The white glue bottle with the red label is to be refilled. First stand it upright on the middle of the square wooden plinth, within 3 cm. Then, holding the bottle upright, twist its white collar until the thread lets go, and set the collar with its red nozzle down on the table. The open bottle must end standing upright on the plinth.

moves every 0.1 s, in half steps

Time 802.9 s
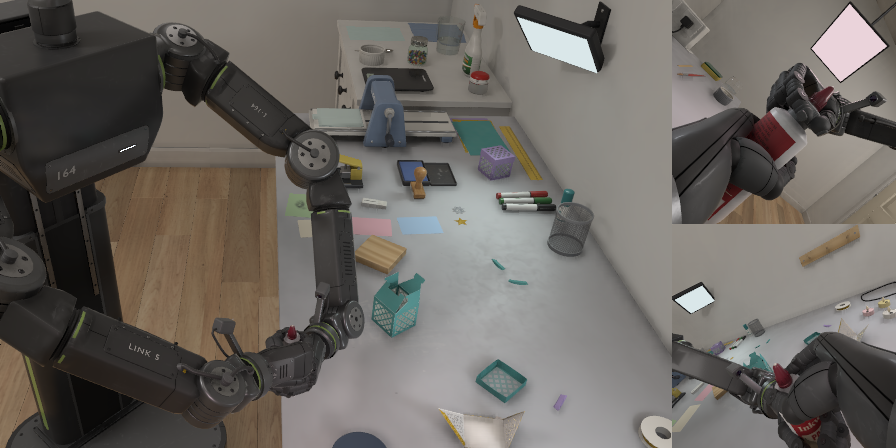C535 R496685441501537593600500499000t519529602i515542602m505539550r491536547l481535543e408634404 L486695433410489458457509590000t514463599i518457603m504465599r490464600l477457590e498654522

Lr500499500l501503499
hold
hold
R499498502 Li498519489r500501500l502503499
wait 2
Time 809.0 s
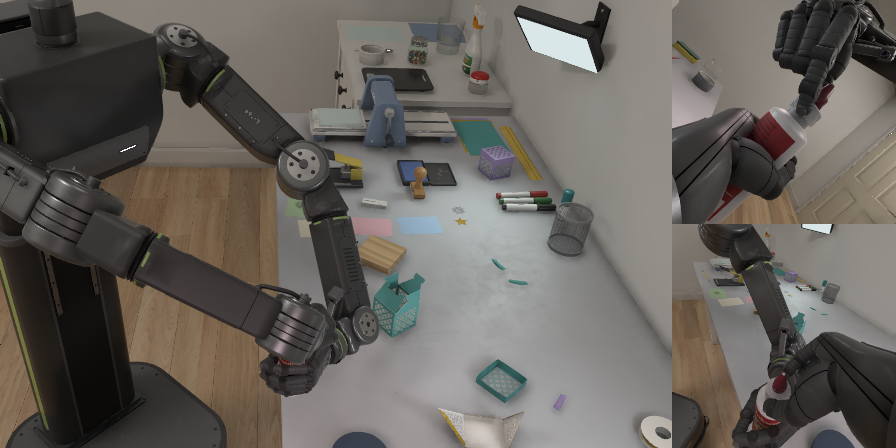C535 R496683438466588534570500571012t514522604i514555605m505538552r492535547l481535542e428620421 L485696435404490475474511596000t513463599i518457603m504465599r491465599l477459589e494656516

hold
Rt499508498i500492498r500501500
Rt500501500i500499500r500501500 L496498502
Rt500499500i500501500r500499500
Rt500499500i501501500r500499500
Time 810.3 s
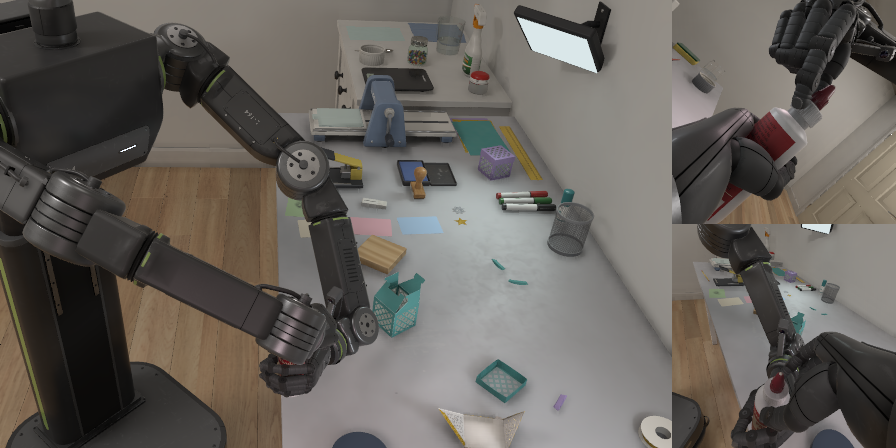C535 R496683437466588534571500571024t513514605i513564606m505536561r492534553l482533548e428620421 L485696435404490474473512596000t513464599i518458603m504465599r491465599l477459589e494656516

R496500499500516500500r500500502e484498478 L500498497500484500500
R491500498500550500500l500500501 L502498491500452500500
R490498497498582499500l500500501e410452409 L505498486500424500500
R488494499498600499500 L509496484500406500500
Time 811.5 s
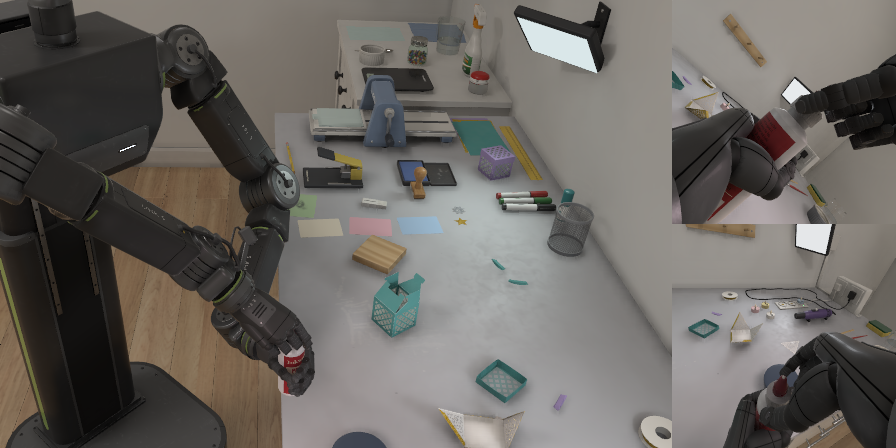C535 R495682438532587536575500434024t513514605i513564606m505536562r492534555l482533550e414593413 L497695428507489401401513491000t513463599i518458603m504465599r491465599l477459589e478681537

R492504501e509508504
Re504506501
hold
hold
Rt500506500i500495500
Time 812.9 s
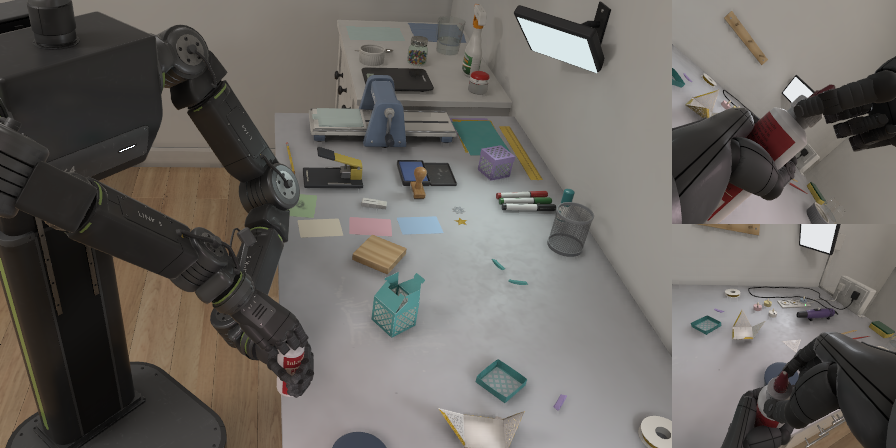C535 R495683438528588538580500440012t513521604i513555605m505537558r492534552l483533547e412596410 L496695427501489401401511497000t513463599i518458603m504465599r491465599l477459589e480680538

R504496498498410499500t501515496r500500498l500500498 L478500506501584498500
R506496499500408497500 L478500509503584500500
R506496499501408498500i501489497m500500498r500500498l500500498e526524512 L479502512503584500500
R506496499501408498500e531548508 L481502513503584500500
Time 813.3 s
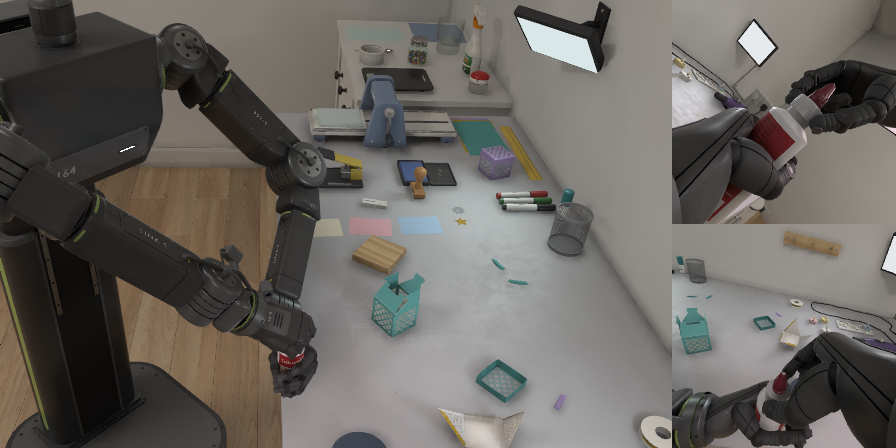C535 R495683438508588547599500483012t514520604i514554604m505536556r492534550l482533545e413597410 L491695428460488409409511539000t513463599i518458603m504465599r491465599l477459589e492669541

R503496500500408500500e532568507 L482502514502584497500
R503498500499410502500m500501498r499501499l500501499e536586512 L484502515502584497500
R503496500499410502500e545600526 L485500517502584497500
R503496500499410502500 L486500519501586498500
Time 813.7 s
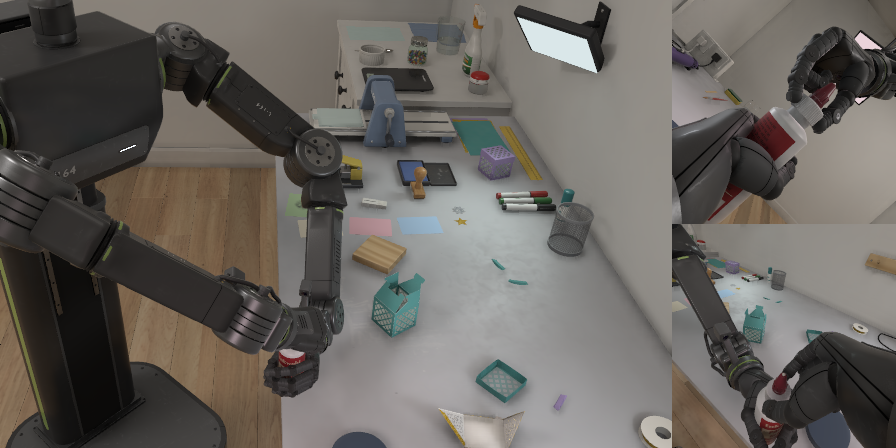C535 R496683438483588544593499537013t514520605i513554605m506537553r492534548l482534543e419610412 L487696431421488439438512578000t513463599i518458603m504465599r491465599l477459589e498657529

R500498500500424500500 L487498518501574498500
R497496500500452500500t499516496i502487496r500501499l500501500e545568550 L491496513501548498500
L492496507
hold
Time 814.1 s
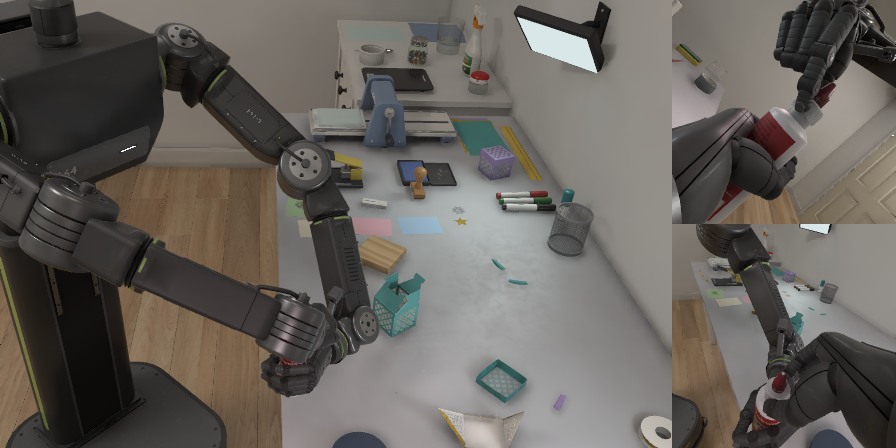C535 R496683438467588534571500571012t513522605i513556605m506538553r491535547l482535543e427622420 L486696435404490474473511596000t513463599i518458603m504465599r491465599l477459589e494656517

R494496501
hold
Rt499508498i501492498
Rt500501500i500499500
Rt500499500i500501500
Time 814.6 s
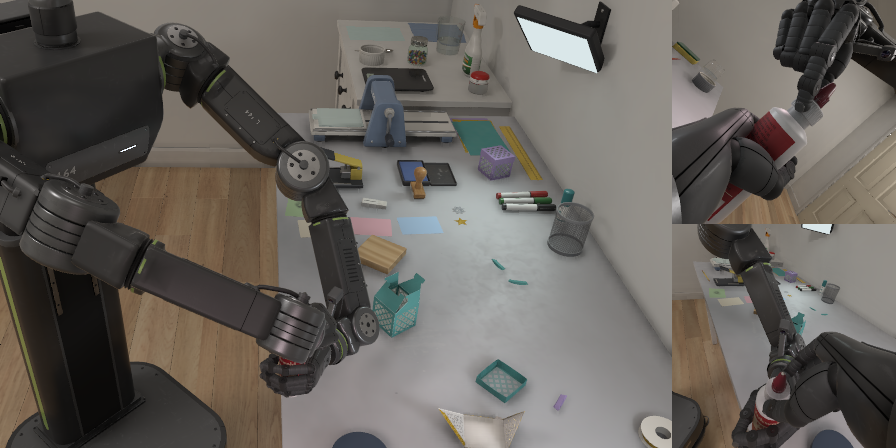C535 R496683438467588533570500571014t513521605i512557605m506538553r491535547l482535543e427622420 L485696435404490475474511596000t513463599i518458603m504465599r491465599l477459589e494656516

Rt500499500i500501500 L496496502
Rt500498500i500502500
Rt500498500i500502500
Rt499494500i500507500m500499503r500499502l500499502
Ri500506500m500500505r500499505l500499503
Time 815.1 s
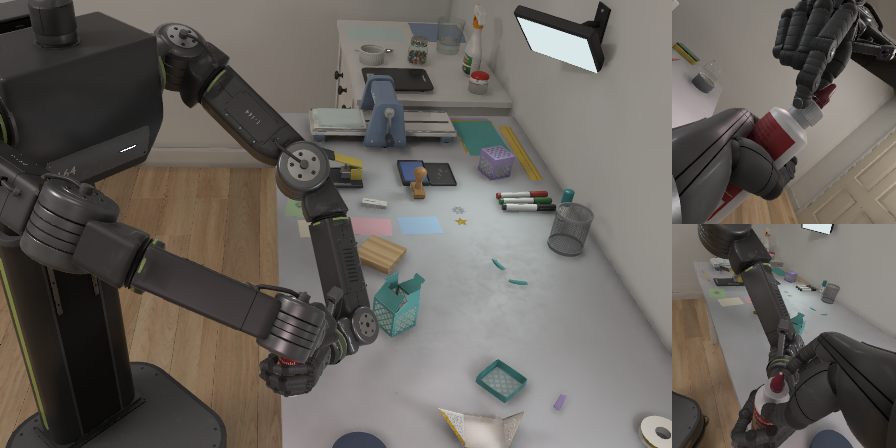C535 R496682437467588533570500571021t513516605i512562605m506537554r492534548l482534544e427622420 L485696435404490474473512596000t513463599i518458603m504465599r491465599l477459589e494656517

Rm500500506r500499504
Rm500500505l501498503
Rm500500504r500500502l501499503
Rm500500503l501499502
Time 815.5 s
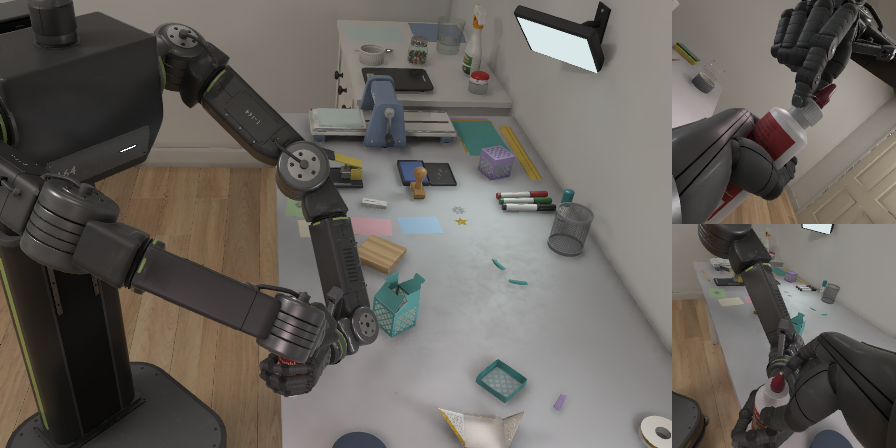C535 R496682438467588533570500571025t513514605i512565605m506537561r492534552l482533548e427622420 L485696435404490474473512596000t513463599i518458603m504465599r491465599l477459589e494656517

R496500499500516500500r500500502 L500498497500484500500
R494500498500552500500r500500502l500500501 L503498490500452500500
R491498498500584500500l500500501 L506498485500422500500
R487494501500604500500r500500502e409432421 L509496484500404500500e514534609
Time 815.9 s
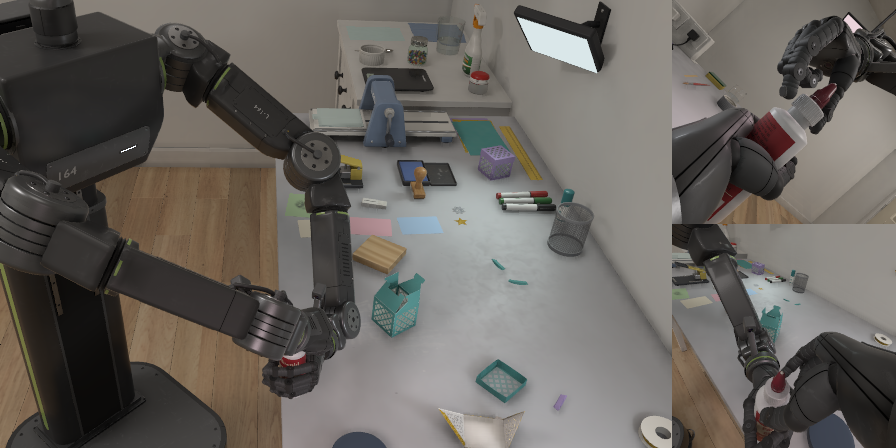C535 R496683437478588542589501546025t513513605i512565605m506537562r492534555l482532549e420616412 L487696431416489447446512583000t513463599i518458603m504465599r491465599l477459589e498656525

R486492502501610498500r500500501l500500501e430420451 L511496488500400500500e482564601
R489492504502610497500e461404489 L513496489503398500500t502475486i498521487r499499500l500502500e450590585
R489496504502610497500 L519498491502398501500e423604557
R490498500501612498500e520402550 L522500494502398501500e407602526
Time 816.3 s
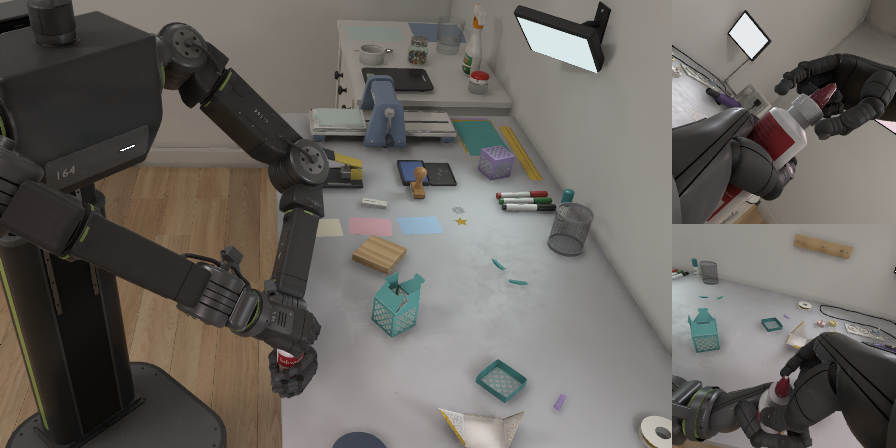C535 R496682439509587548598500482025t513513605i512565605m506537562r492534555l482532550e411600408 L491695428460488409408513538000t513463599i517458602m504465599r490464599l476459590e492669541

R490500497500612500500e531428555 L526502499502396501500i498521487r500499501l502503499
R488502496497612500500e531466543 L524504501503396502500
R486504499495594504500e527498525 L519506504503410502500
R487504501496560505500 L510504503503442502500
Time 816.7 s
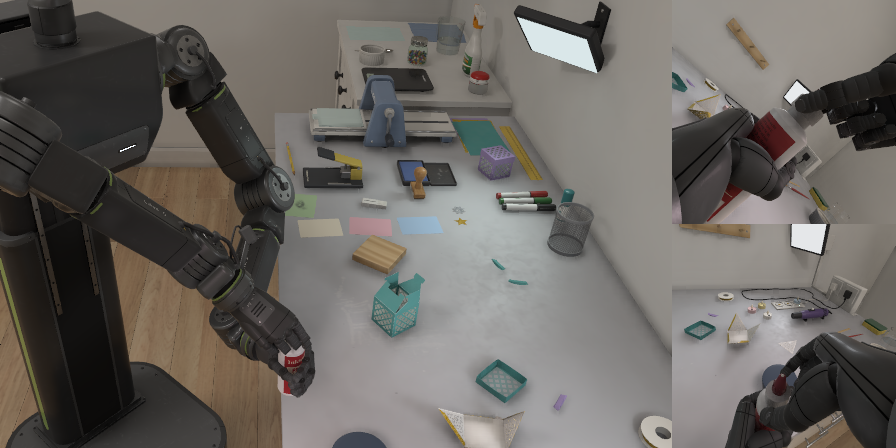C535 R495682437535588533569499428025t513513605i512565605m506537562r492534555l482532550e415592415 L497695428515489402402512484000t513463599i517458602m504465599r490463600l476459590e476683537

L503502502
Li498522487r500499500l503503499
L499500502499496502500
hold
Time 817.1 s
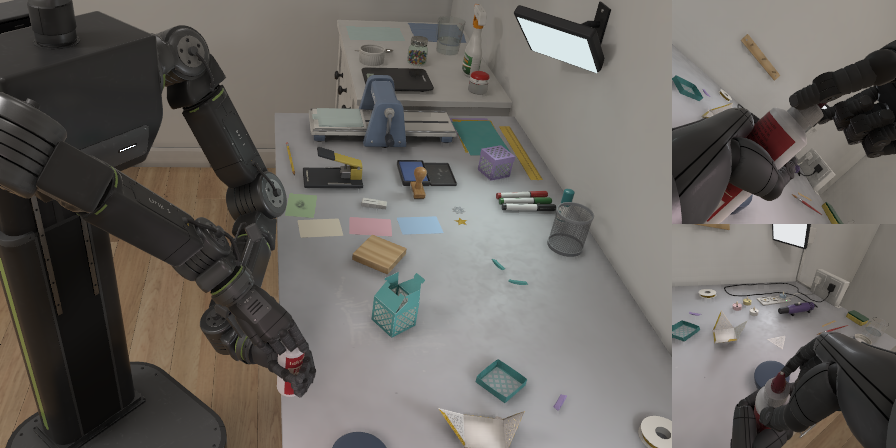C535 R495682437536588530564500423025t513513605i512565605m506537562r492534555l482532550e417592415 L498696428522490403403512477000t513463599i517458603m504465599r490463600l476459590e472685535

Li498520488r500502499l503503499
Rt500506500i500495500
Rt500511500i500489500
Li498521487r500498501
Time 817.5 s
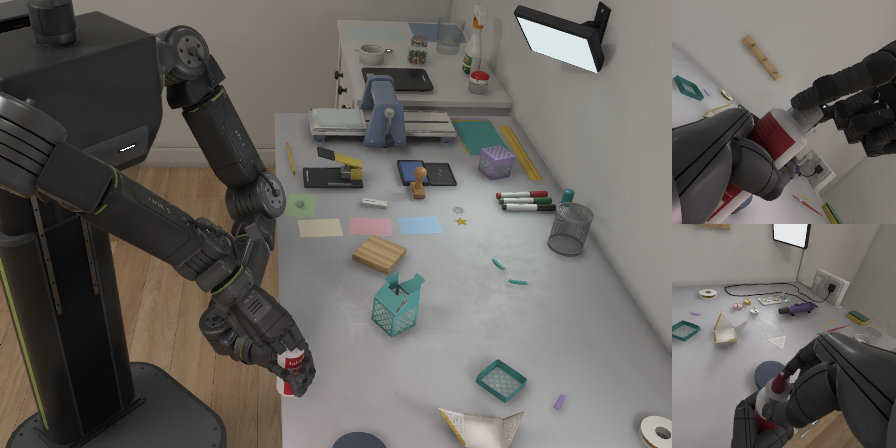C535 R495682437536588530564500424015t512520605i512558606m506537562r492534555l482532550e417592416 L498696428522489403403511476000t513463599i518458602m504465599r490464599l476459590e472685535

Rt500506499i501495499
Rt501510497i502493497m500500498r500500498l500501498
Rt501515495i502487495m500500497l501500498 Lr500501499l503503499
R500498500500486500500r500500497l501500498e491512486 L494498501500512500500
R501498498500458500500t502515496i502487497m500500497l501500498e468524462 L488498499500540500500
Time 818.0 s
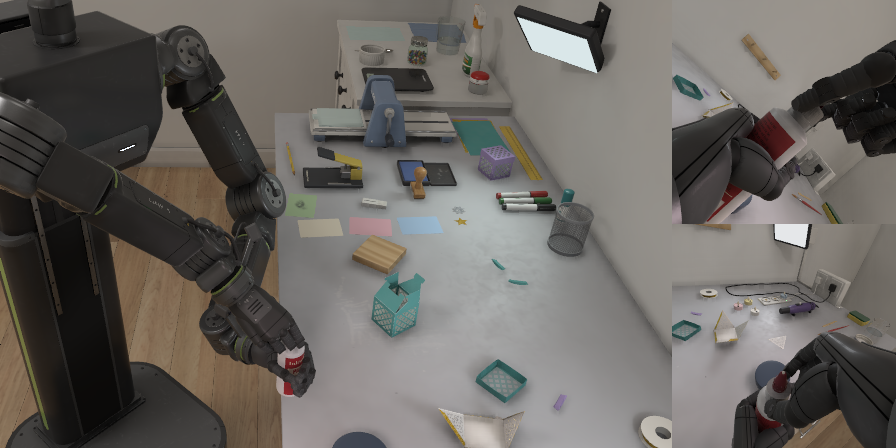C535 R495683438535588531566500425012t512522604i513556604m506537559r492534553l482533548e416593415 L498696428521490403403511478000t513463599i517458602m504465599r490464599l477459590e472684535

R502498497500430500500i502487497r500500498e458532452 L483498500500566500500
R505498496501414498500m500500497r500500498l500500498 L479498502500580500500
R504496498501408498500r500500498l500500498 L476498505500584500500
R506496499501406498500 L477498508501586498500
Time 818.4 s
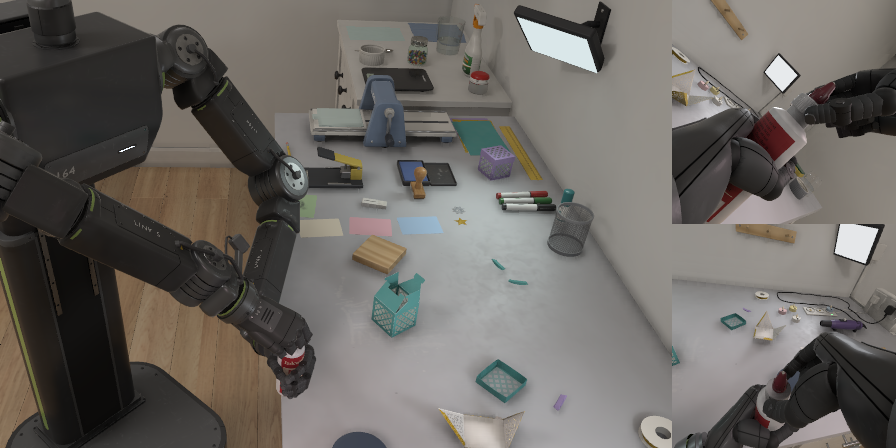C535 R495682437518588544592500461012t514521605i513555605m506537556r492534551l482533546e411596409 L493695427480488403402511519000t513463599i517458602m504465599r490464599l477460590e484678542

R504496501501406498500t500516496m500500498r500500498l500501498e527518515 L478500509502586497500
R506496502501406498500e530544510 L482502511502586497500
R503498500500408500500e529568504 L482502514504586498500
R503498500500408500500i502490497m500501498r500501499l500501499e534586511 L484502515504586498500
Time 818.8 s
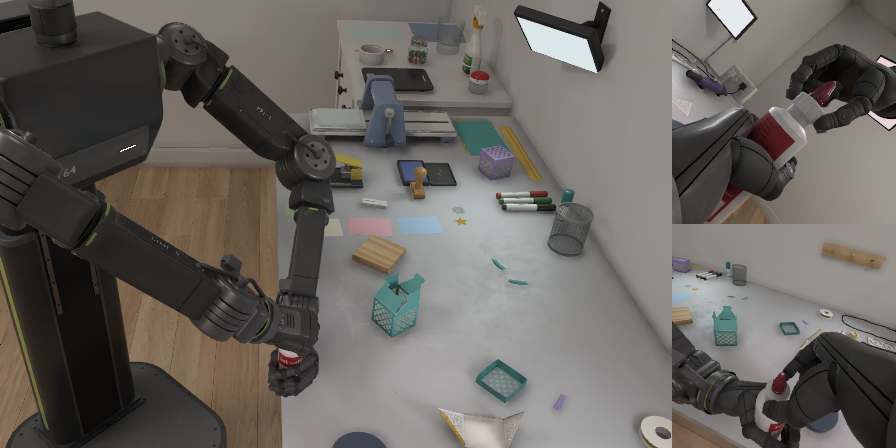C535 R496682438493588547599499516013t513520605i513554605m506537554r492534549l482534544e416601411 L489695430435488425424512564000t513463599i517458602m504465599r490464599l477460590e496663537

R502498501497408500500e551600525 L485500517504586498500
R502496501497408500500 L486500519501586498500
R499498502499422502500 L488496516501576498500
R496500502502450501500i501487496r500501499e544574552 L489494512501550498500
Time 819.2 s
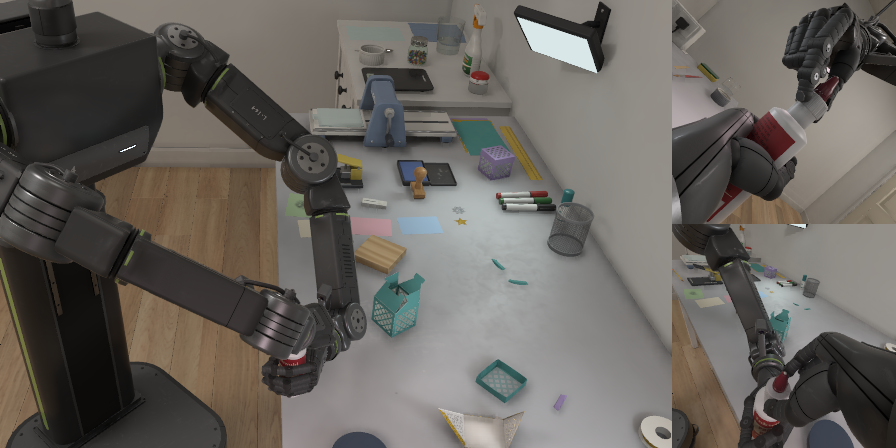C535 R496682437470588536577500564012t513522605i513556605m506538553r492535548l482535543e425617418 L486696434407489465463512592000t513463599i517458602m504465599r490464599l477460590e496657521

hold
hold
hold
hold
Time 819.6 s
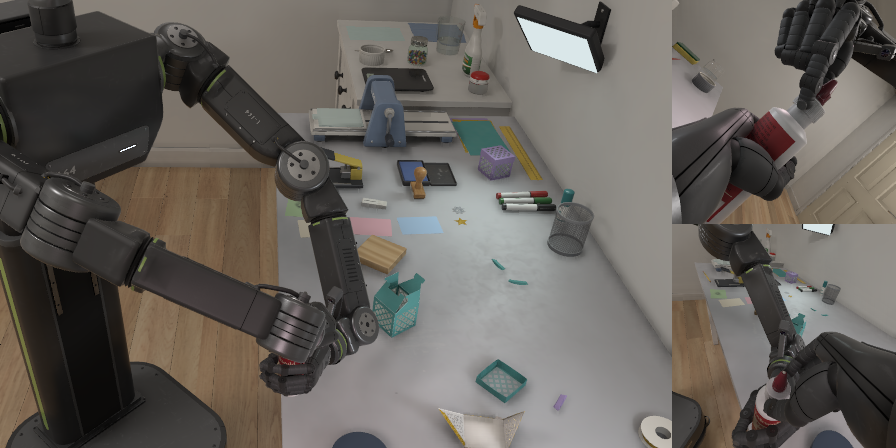C535 R496682437466588534570500571012t513522605i512556605m506538553r492535547l482535543e427621420 L485696435404490475473511596000t513463599i517458602m504465599r490464599l477460590e494657517

hold
hold
L496496502
hold
hold
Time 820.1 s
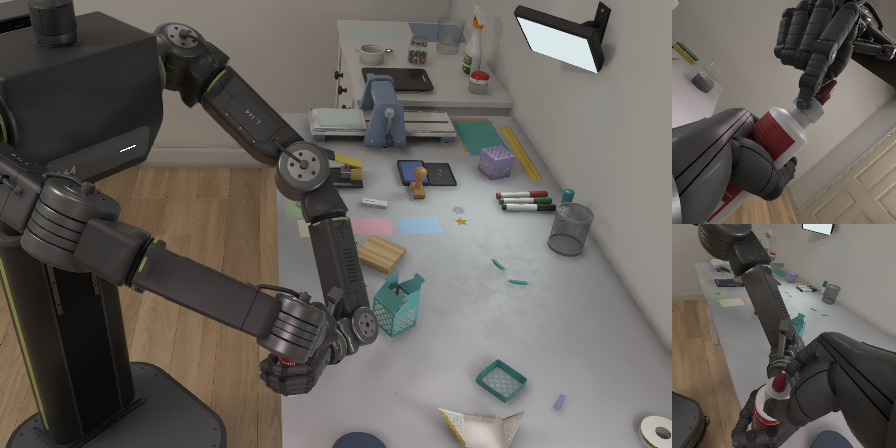C535 R496682438466588534570500571012t513522605i512556605m506538553r492535547l482535543e427622420 L485696435404489474473511596000t513463599i517458602m504465599r490464599l477460590e494657517

Li498520488r500501500
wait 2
R496496502 Lr500497502
R496492502
R496488502
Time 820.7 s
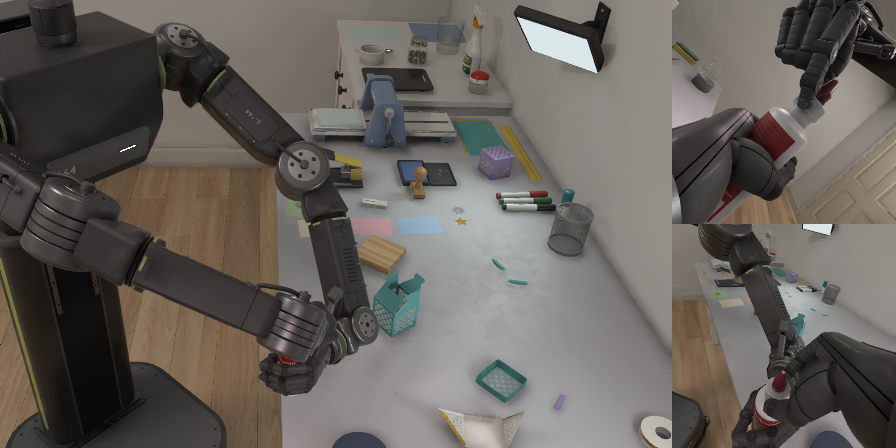C535 R496682438466588534570500571012t513522605i512556605m506538553r492535547l482535543e427621420 L485696435404489475473512596000t513463599i518458602m504465599r490462601l477460590e494657517

R497486500 Lr500500499
R497486500
R497486500 Li498521488r500502499
R496486502 L497496500
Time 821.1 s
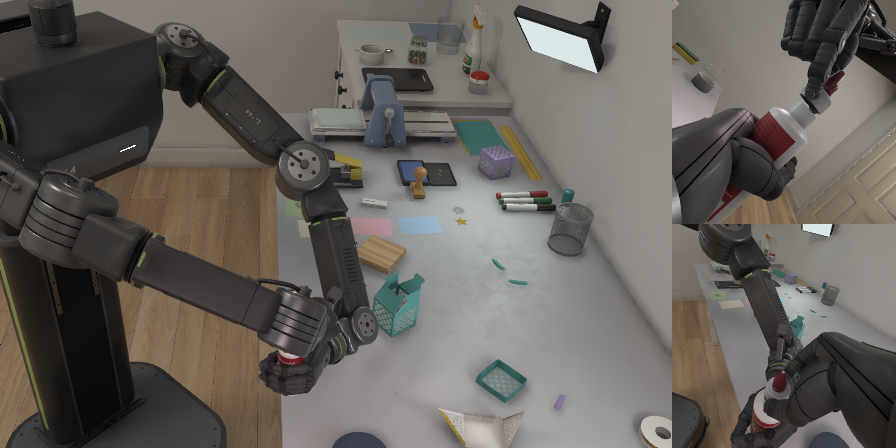C535 R496679437466588533570500571012t513522605i512556605m506538553r492535547l482535543e427620420 L485696435404489474473512596000t513463599i518458603m504465599r490463600l477460590e494657517

R496488502
R494490501 Li498520488r500499500
R494492501
hold
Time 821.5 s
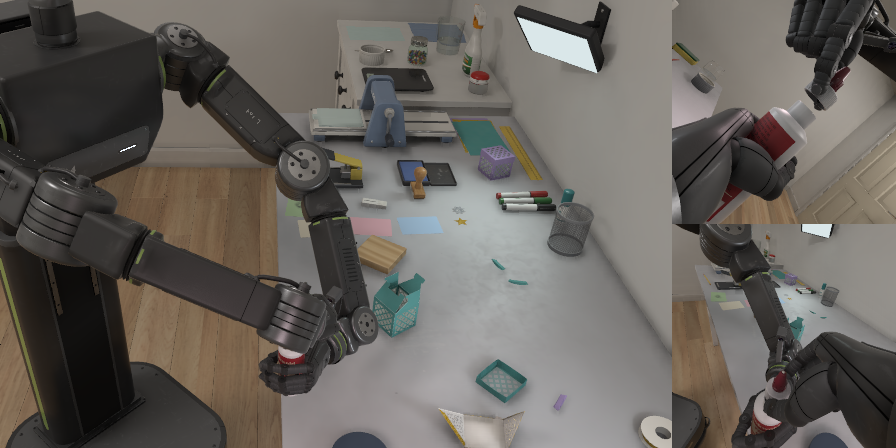C535 R496678437466588534570500571012t513522605i512556605m506538553r492535547l482535543e427619420 L485695435404489474473512596000t513463599i518458602m504465599r490463600l477460590e494657517

Li498521488r500502500
hold
hold
Li498520488r499495502
